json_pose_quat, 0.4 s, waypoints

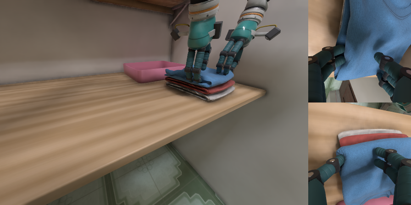R 584 -242 872, -16 24 -96, -64 72 28, 52, tips 0 -35 146, 12 34 147, -12 34 146. L 543 -133 877, 32 -25 -91, 73 -55 41, 53, tips 0 36 145, 12 -34 146, -12 -34 146. Base. Head 2 28. Camera 188 3 950, 88 3 -47, 3 -100 0
{"right": {"position": [0.584, -0.242, 0.872], "rotation": [0.033, 0.349, -0.926, -0.141], "gripper": 0.052, "thumb": [0.000, -0.035, 0.146], "index": [0.012, 0.034, 0.147], "middle": [-0.012, 0.034, 0.146]}, "left": {"position": [0.543, -0.133, 0.877], "rotation": [0.187, 0.877, 0.434, 0.093], "gripper": 0.053, "thumb": [0.000, 0.036, 0.145], "index": [0.012, -0.034, 0.146], "middle": [-0.012, -0.034, 0.146]}, "base": [0.000, 0.000, 0.000], "head": [0.034, 0.489]}

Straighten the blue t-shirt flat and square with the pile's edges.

{"right": {"position": [0.579, -0.238, 0.873], "rotation": [0.037, 0.348, -0.925, -0.151]}, "left": {"position": [0.546, -0.137, 0.876], "middle": [-0.012, -0.035, 0.146]}, "head": [0.033, 0.489]}
